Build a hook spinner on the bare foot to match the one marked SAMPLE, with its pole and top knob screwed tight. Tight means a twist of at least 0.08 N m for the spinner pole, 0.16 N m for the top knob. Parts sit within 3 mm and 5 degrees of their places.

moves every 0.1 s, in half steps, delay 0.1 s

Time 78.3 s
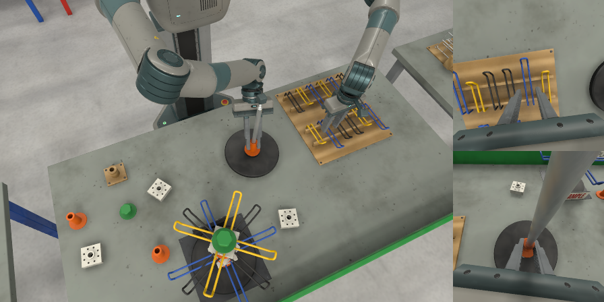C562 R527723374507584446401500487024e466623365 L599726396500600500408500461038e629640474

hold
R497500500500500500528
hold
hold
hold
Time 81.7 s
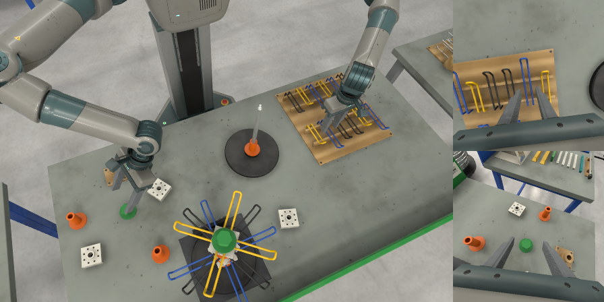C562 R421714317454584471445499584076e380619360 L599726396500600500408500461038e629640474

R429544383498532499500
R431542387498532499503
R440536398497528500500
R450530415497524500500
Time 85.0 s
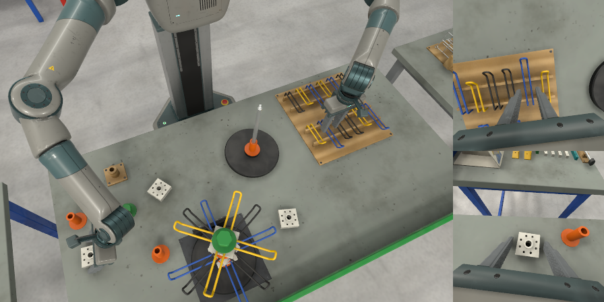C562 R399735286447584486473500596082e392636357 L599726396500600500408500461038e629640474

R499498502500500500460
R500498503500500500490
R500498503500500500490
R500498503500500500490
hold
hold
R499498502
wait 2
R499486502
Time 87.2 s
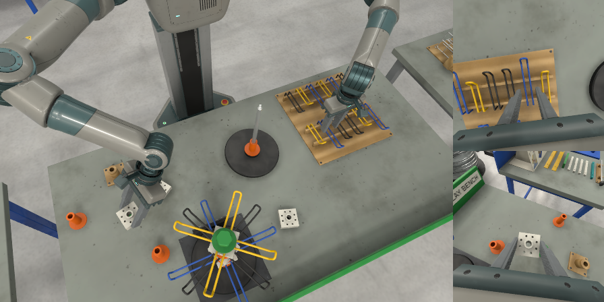C562 R438704312459584463434501575057e390612358 L599726396500600500408500461038e629640474

R614432582502462501500
R614432582502462501500
R614432582500462500500e568454497
R615432580501462498500e573450501
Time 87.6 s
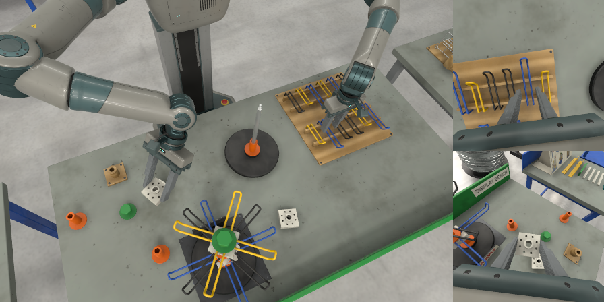C562 R458693326468583455418500558057e400604357 L599726396500600500408500461038e629640474

R615432580501462498500
R614432582502462501500
R614432582502462501500
R614434582500462500500
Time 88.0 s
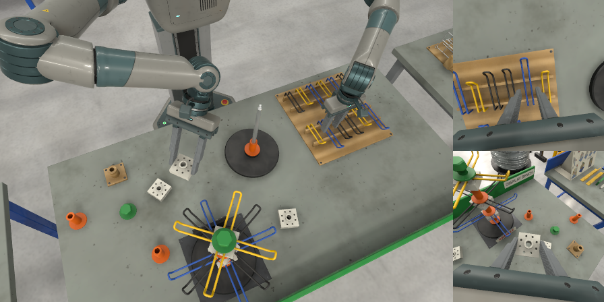C562 R478681340479584449407500537057e413596358 L599726396500600500408500461038e629640474

R615434583500462500500e587454516
R614436584500462500500e586452520
R614438584501462498500e590458525
R614440584501462498500e586460527
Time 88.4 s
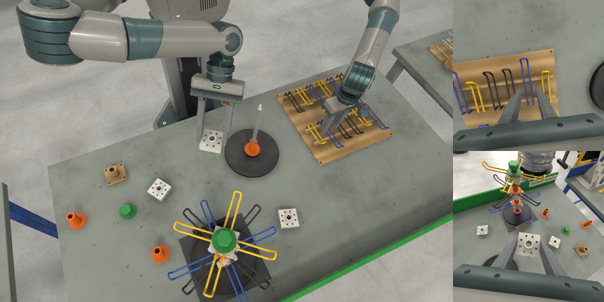C562 R498670354491584446401500515057e429587362 L599726396500600500408500461038e629640474

R614442584501462498500
R615444583500464500500
R609450581500464500500
R591464568500470500500
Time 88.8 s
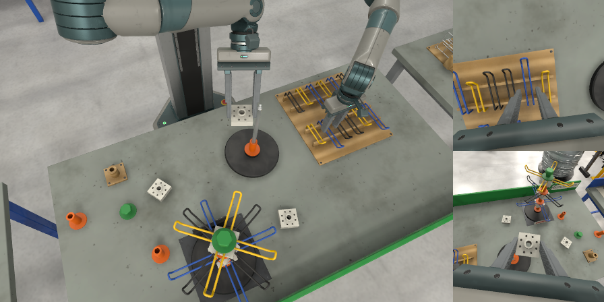C562 R519661368503584445400499493057e444581367 L599726396500600500408500461038e629640474

R568480553501476498500
R538498532
R517508514
R502508504
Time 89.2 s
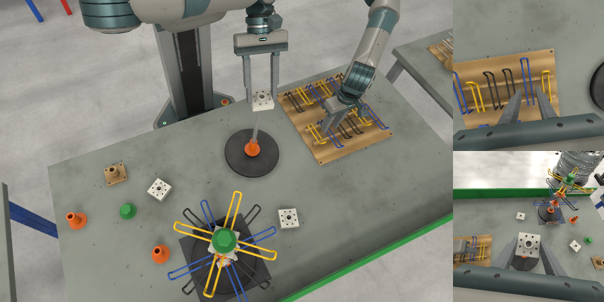C562 R528659375509584446401500483057e451580370 L599726396500600500408500461038e629640474

hold
hold
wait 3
R496498499
R494498501
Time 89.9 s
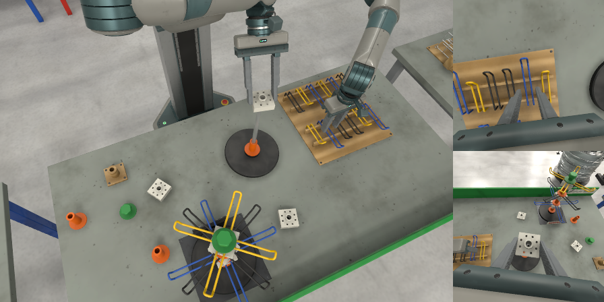C562 R528660375509584447401500483057e451581370 L599726396500600500408500461038e629640474

R494498501
hold
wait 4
R496504499
R496510499
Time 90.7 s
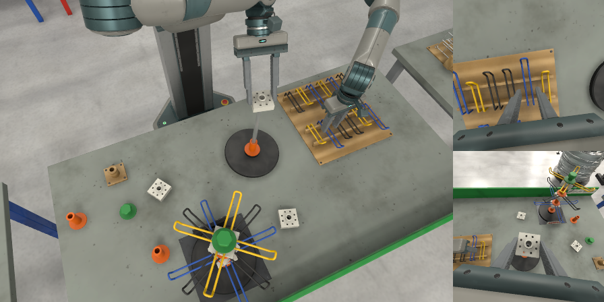C562 R528660375509584447401500483057e451581369 L599726396500600500408500461038e629640474

R496522499498500499500
R496530502
R496542502
R496552502e515530493
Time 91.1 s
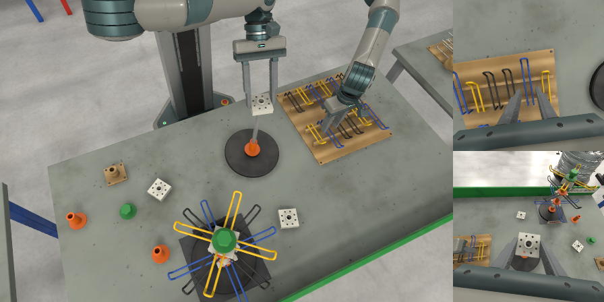C562 R527665375509584446401500483057e452584368 L599726396500600500408500461038e629640474

R496570502
R497586500
R497598500
R497604500
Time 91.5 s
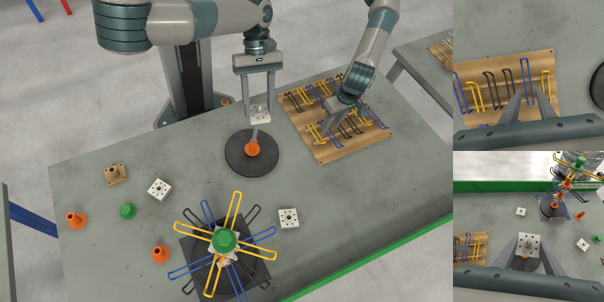C562 R528679375509584446401500483057e456592367 L599726396500600500408500461038e629640474

R496606502
R496608502
R496606502
R497600500
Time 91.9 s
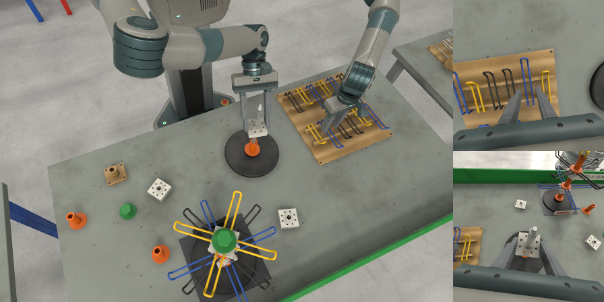C562 R527698375509584446401500483057e460606364 L599726396500600500408500461038e629640474

R497586500
R496568502
R496544502
R497524500
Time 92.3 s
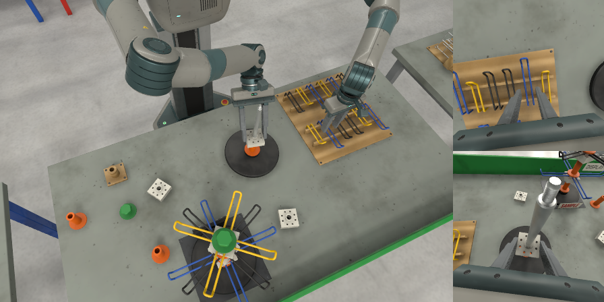C562 R527711375509584446401500483057e463615364 L599726396500600500408500461038e629640474

R497510500
hold
hold
R497500500500500500525
hold
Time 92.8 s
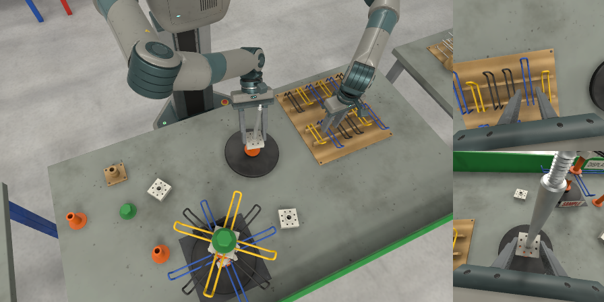C562 R527713375510584446401500483057e463617364 L599726396500600500408500461038e629640474

hold
hold
R498496503
R497488508 L499504502
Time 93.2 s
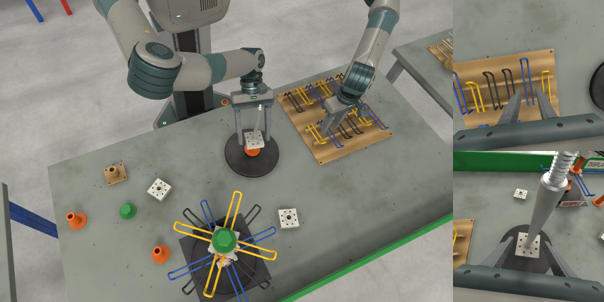C562 R527713375509584446401500483082e463617364 L599726396500600500408500461038e629640474

R492478514 L499514502
R483464524e498468503 L498528503
R468456531e492462501 L496536502
R439460527 L496532502
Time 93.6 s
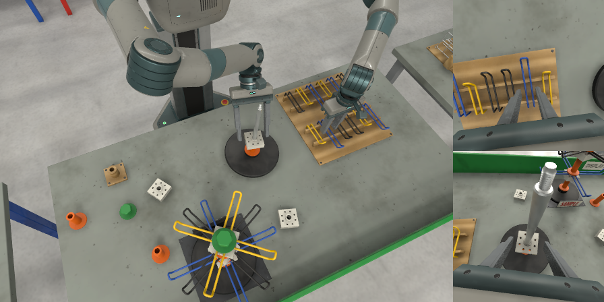C562 R525708378510584446402500483082e463612364 L599730396500600500408500461038e628642474

R412474513500500500497 L496522502
R394488480 L497510500
R392494447502500501497 L497504500500500500462
R396496418
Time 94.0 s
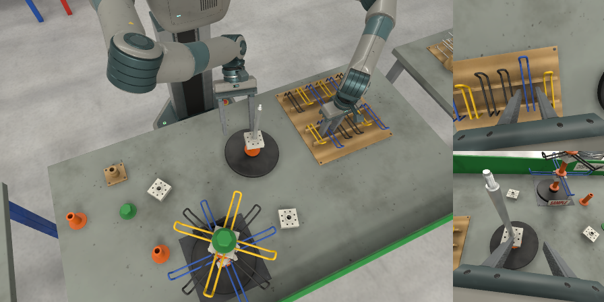C562 R509705376510584446402500482076e449609360 L599733397500600500408500461033e628643473

R401498402
R404500394e352486480
R404498390500498500495e351486492
R403498388e348488499
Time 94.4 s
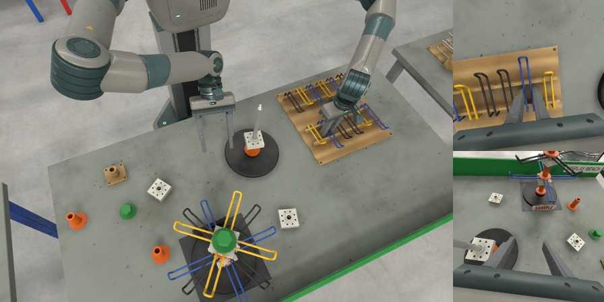C562 R493705358510584447402500482071e423606355 L599733397500600500408500461021e628643474

R403498388498500499497e350500506
R404498390e347524511
R404498390499500502497e360528517
R404498390e365530524
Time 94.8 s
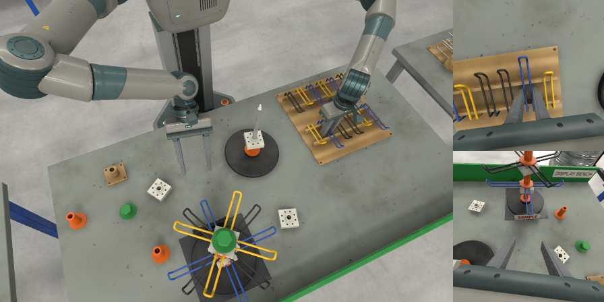C562 R477705338510584447402500482065e397608357 L599733397500600500408500461021e628644474

R404496390500500500497e377534530
R404498390498500499500
R404500390498500499497
R412504390
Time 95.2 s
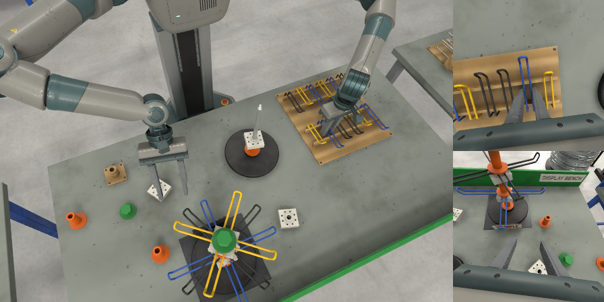C562 R460705319510584447402500481059e376613363 L599733397500600500408500461021e628644474

R423510391498500499496e446532520
R444524396e475536507
R467540402499498502497e506542492
R492550415e534536480
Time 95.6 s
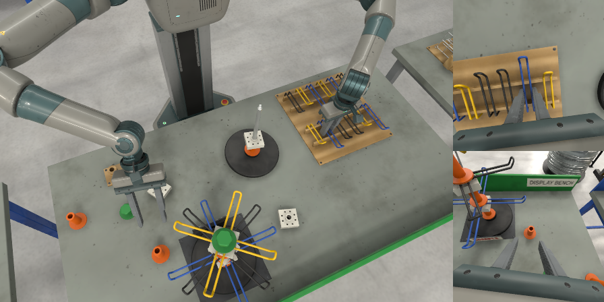C562 R450709300511584447402500481052e370618365 L599733397500600501408500461021e628644474

R509552430e547534475
R515542452498500499500e545524478
R515530469e533520485
hold
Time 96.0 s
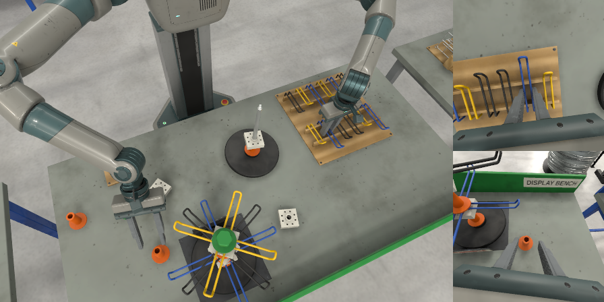C562 R451717289511584447402500480052e376622362 L599733396500600500408500461021e628643474

R505506496
hold
hold
hold
hold
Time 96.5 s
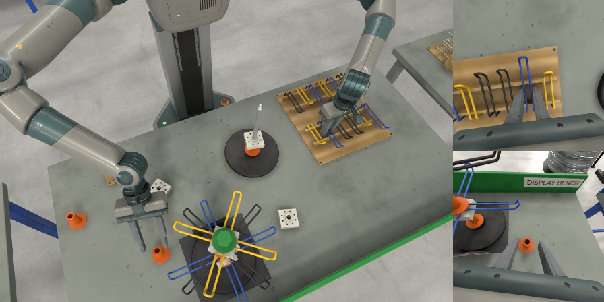C562 R452718289511584447402500480052e377623361 L599733397500600500408500461021e628643474

hold
hold
hold
R502496504
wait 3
L499486502
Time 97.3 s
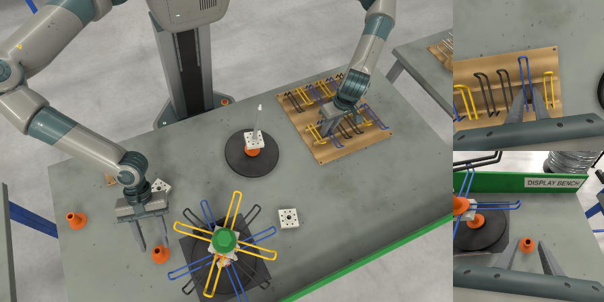C562 R452718289511584447402500480052e377623361 L599733397500600500408500461021e628643474

L497472500500498500500
L485450497498490499500
R499498502 L465438490498476499500
L432434481500454500500
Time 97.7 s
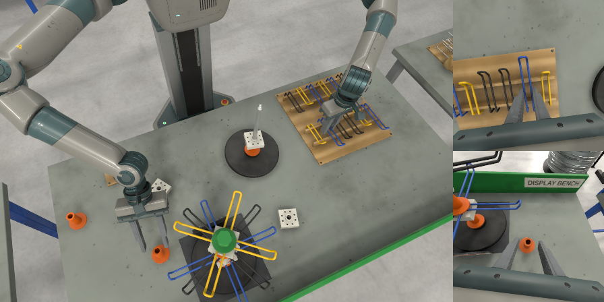C562 R452718289511584447402500480052e377623361 L597727396500600500410500455021e628641473

L401438470500432500500
L378444461502416501500
L367446459503408500500e455488401
L363448458500406500500e449488399
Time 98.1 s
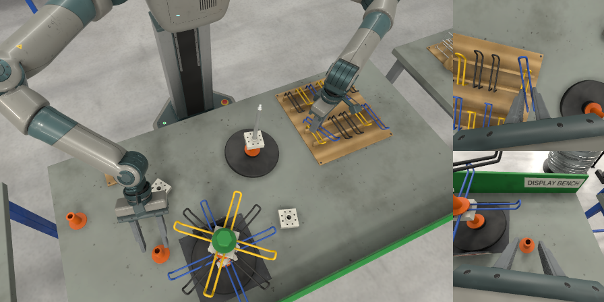C562 R452718289511584447402500481052e377623361 L578717390500600500439500421021e623639461

L363448458500406500500e441486396
L364450459500406500500
L372454462500408500500
L393468467500424500500
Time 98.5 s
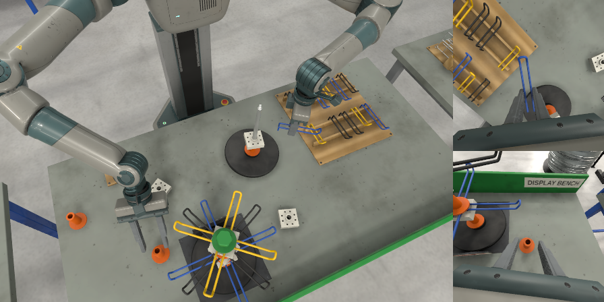C562 R452718289511584447402500480052e377623361 L554708382500600500491500400021e613637443

L420484477500442500500
L452500488499466502500
L478508496499484502500
L494508501
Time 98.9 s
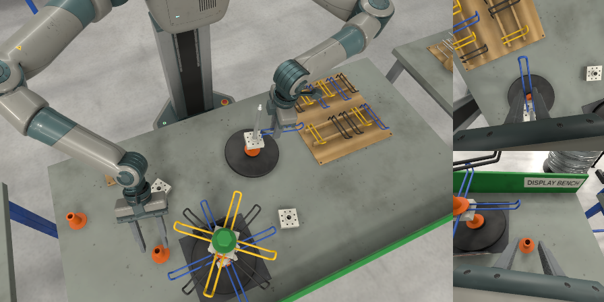C562 R452718289511584447402500480052e377623361 L544707378500600500517500401021e607637436

hold
hold
hold
hold
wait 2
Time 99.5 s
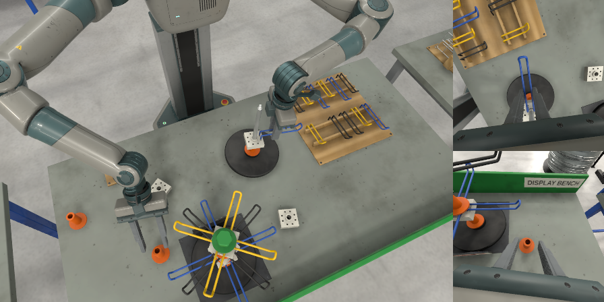C562 R452718289511584447402500480052e377623361 L544708378500600500517500402021e607638436

hold
L500500503
L500504503
L500506503
L500508503
L500510503
L500512503
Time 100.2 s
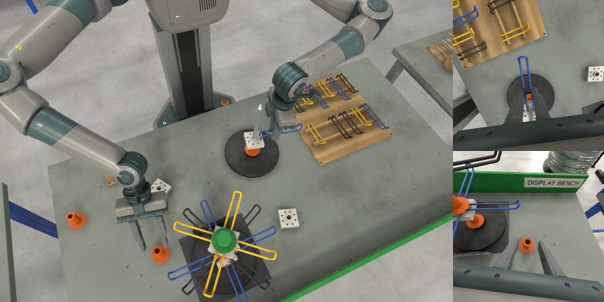C562 R452718289511584447402500480052e377623361 L543709378500600500517500402021e606639436

L500512503
L500510503
L500510503
L500510503
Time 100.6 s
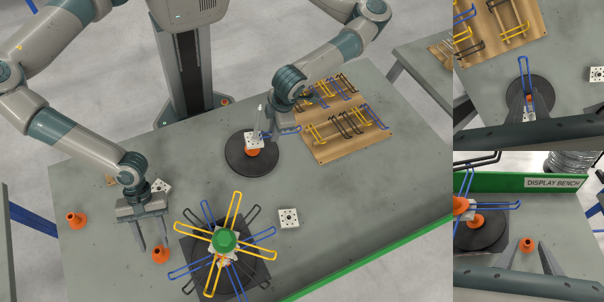C562 R452718289511584447402500480052e377623361 L544712378500600500517500402021e606640436

L500512503
L500510503
L500508503498500499500
L502506501
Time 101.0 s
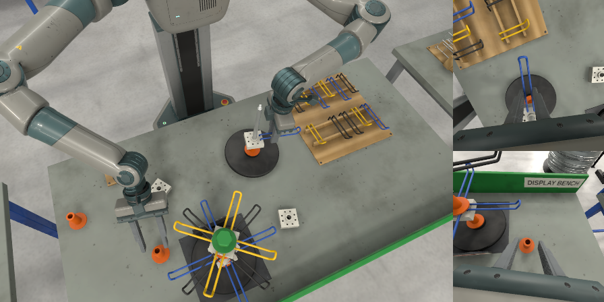C562 R452718289511584447402500480052e377623361 L544714378500600500517500402021e606641436

hold
hold
hold
L500500503500500500517
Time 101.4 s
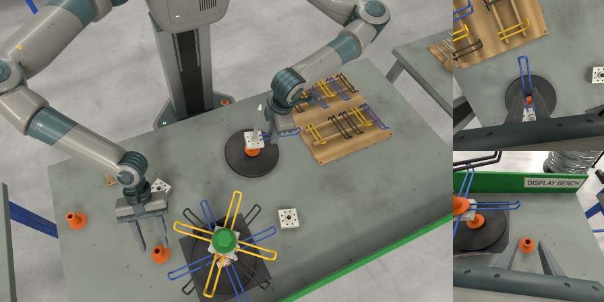C562 R452718289511584447402500480052e377623361 L544714378500600500517500402021e606642436

hold
hold
hold
L500496503
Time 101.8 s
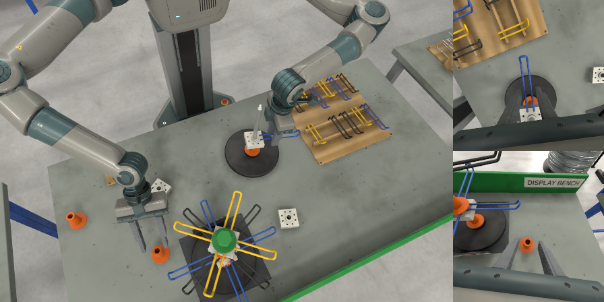C562 R452718289511584447402500480052e377623361 L544715378500600500517500402038e606642436

L500486503
L502472504
L511452515500508500500
L523436529500518500500
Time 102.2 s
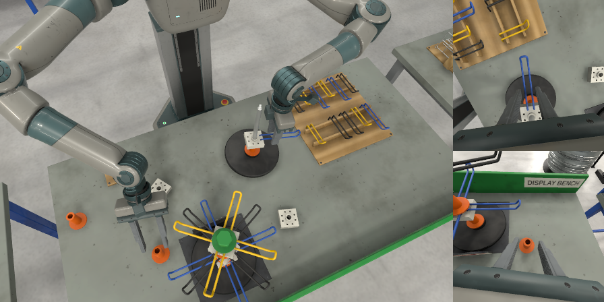C562 R452718289511584447402500480052e377623361 L544711379500600500516500401038e607639437

L544434556500532500500
L561444576500546500500e557460568
L574464592500554500500
L579486599502560501500
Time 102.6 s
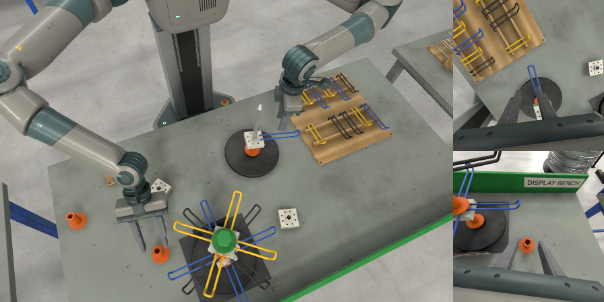C562 R452718289511584447402500480052e377623361 L553701390500600499492499400038e616633448

L581510603503562500500
L581528603503562500500
L580546604503562500500
L580554604500562500500e545516626
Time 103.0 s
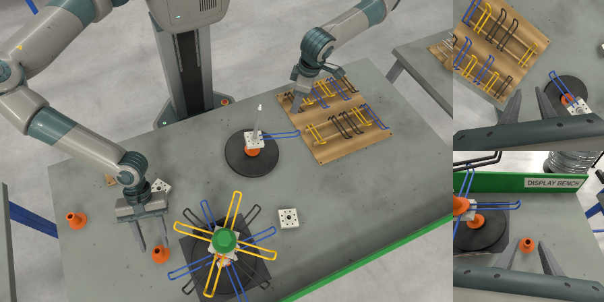C562 R452718289511584447402500480052e377623361 L567705407500600500456500410038e627635468

L581560603500562500500
L581560603500562500500
L580562602500562500500
L578558598500560500500
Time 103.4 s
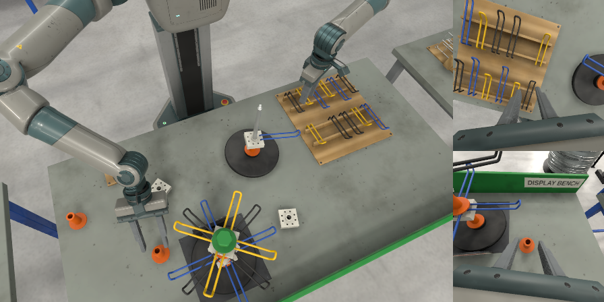C562 R452718289511584447402500480052e377623361 L581716425500600500426499432038e633637492

L567552588501554498500
L557542575501546498500
L540530554501534498500
L526520536500522500500
